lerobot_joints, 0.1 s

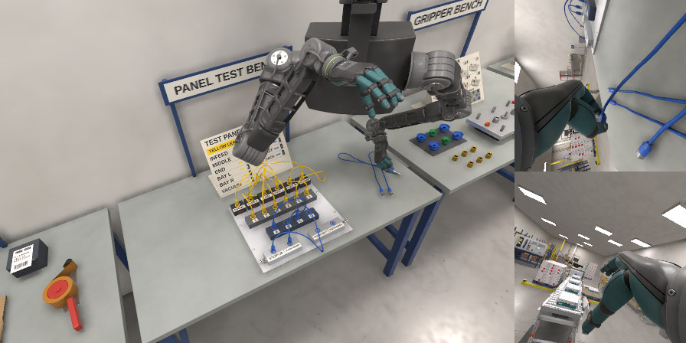R joints 59 12 -35 133 28 -82 47, 439 58 738, 47 60 -65, 63 28 72, 96, tips 15 -12 123, 21 106 124, 4 106 125, -13 107 122. L joints -40 35 -83 89 -83 -102 79, -111 235 73, 28 69 -67, -93 38 1, 3, tips 15 -34 124, 16 -58 125, 7 -45 63, -10 -43 56. Torso joints 565. Base. Camera 1067 -33 1109, -70 -24 -68, -25 97 -9
{"right_j1.pos": 59.2, "right_j2.pos": 11.8, "right_j3.pos": -34.6, "right_j4.pos": 133.1, "right_j5.pos": 27.5, "right_j6.pos": -81.9, "right_j7.pos": 47.1, "right_grip.pos": 100, "right_thumb_x.pos": 15.0, "right_thumb_y.pos": -12.0, "right_thumb_z.pos": 123.1, "right_index_x.pos": 21.1, "right_index_y.pos": 105.7, "right_index_z.pos": 124.2, "right_middle_x.pos": 4.0, "right_middle_y.pos": 106.2, "right_middle_z.pos": 125.3, "right_ring_x.pos": -12.5, "right_ring_y.pos": 106.7, "right_ring_z.pos": 121.6, "left_j1.pos": -40.1, "left_j2.pos": 35.2, "left_j3.pos": -83.3, "left_j4.pos": 88.6, "left_j5.pos": -83.1, "left_j6.pos": -101.8, "left_j7.pos": 78.6, "left_grip.pos": 3, "left_thumb_x.pos": 15.0, "left_thumb_y.pos": -34.2, "left_thumb_z.pos": 123.7, "left_index_x.pos": 15.8, "left_index_y.pos": -58.5, "left_index_z.pos": 125.2, "left_middle_x.pos": 6.8, "left_middle_y.pos": -45.2, "left_middle_z.pos": 62.9, "left_ring_x.pos": -9.9, "left_ring_y.pos": -42.7, "left_ring_z.pos": 56.1, "t1.pos": 565.0, "forward.pos": 0.0, "left.pos": 0.0, "turn_left.pos": 0.0}

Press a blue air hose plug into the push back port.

{"right_j1.pos": 59.2, "right_j2.pos": 11.8, "right_j3.pos": -34.6, "right_j4.pos": 133.1, "right_j5.pos": 27.6, "right_j6.pos": -81.9, "right_j7.pos": 47.1, "right_grip.pos": 100, "right_thumb_x.pos": 14.9, "right_thumb_y.pos": -11.9, "right_thumb_z.pos": 123.1, "right_index_x.pos": 21.1, "right_index_y.pos": 105.6, "right_index_z.pos": 124.3, "right_middle_x.pos": 3.9, "right_middle_y.pos": 106.2, "right_middle_z.pos": 125.3, "right_ring_x.pos": -12.6, "right_ring_y.pos": 106.7, "right_ring_z.pos": 121.6, "left_j1.pos": -40.3, "left_j2.pos": 40.9, "left_j3.pos": -83.3, "left_j4.pos": 104.1, "left_j5.pos": -81.4, "left_j6.pos": -98.8, "left_j7.pos": 76.1, "left_grip.pos": 0, "left_thumb_x.pos": 17.5, "left_thumb_y.pos": -51.7, "left_thumb_z.pos": 117.7, "left_index_x.pos": 19.1, "left_index_y.pos": -41.0, "left_index_z.pos": 118.3, "left_middle_x.pos": 6.7, "left_middle_y.pos": -45.2, "left_middle_z.pos": 63.5, "left_ring_x.pos": -9.9, "left_ring_y.pos": -42.4, "left_ring_z.pos": 56.4, "t1.pos": 565.1, "forward.pos": 0.1, "left.pos": 0.0, "turn_left.pos": 0.0}
